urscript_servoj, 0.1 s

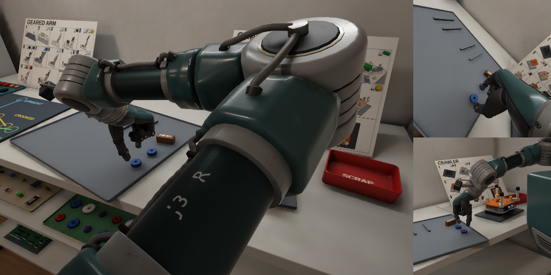R joints 108 0 -95 109 67 -76 89, 396 225 53, 0 0 -100, 89 46 1, 21, tips 15 22 124, 15 72 125, 6 43 74, -10 40 66, -22 39 60. Torso joints 548. Camera 171 -230 377, 62 59 -53, 68 -73 -1
servoj([1.8783, -0.0037, -1.6531, 1.9110, 1.1719, -1.3265, 1.5449])
rq_move(200)
set_thumb([0.015, 0.022, 0.124])
set_index([0.015, 0.072, 0.125])
set_middle([0.006, 0.043, 0.074])
set_ring([-0.010, 0.040, 0.066])
set_little([-0.022, 0.039, 0.060])
set_torso([0.548])

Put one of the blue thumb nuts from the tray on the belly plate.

servoj([1.8626, -0.0049, -1.6691, 1.9139, 1.1495, -1.3193, 1.5537])
set_middle([0.006, 0.043, 0.075])
set_ring([-0.010, 0.041, 0.066])
set_little([-0.021, 0.039, 0.060])
